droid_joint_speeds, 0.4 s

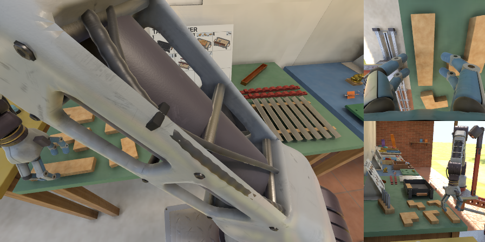R joints -65 40 90 0 50 63, 565 559 57, 0 0 -100, 100 3 0, 68, tips 18 -42 146, 18 42 146, -18 42 146, -18 -42 146. Torso joints 355. Base. Camera 308 179 503, 65 -9 -76, -14 -99 0

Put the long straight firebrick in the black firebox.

[0.00, 0.03, 0.02, 0.00, -0.05, 0.00, 0.46, 0.000, 0.000, 0.000, 0.000, 0.000, 0.000, 0.000, 0.000, 0.000, 0.000, 0.000, 0.000, 0.000, 0.000, 0.000, 0.000]
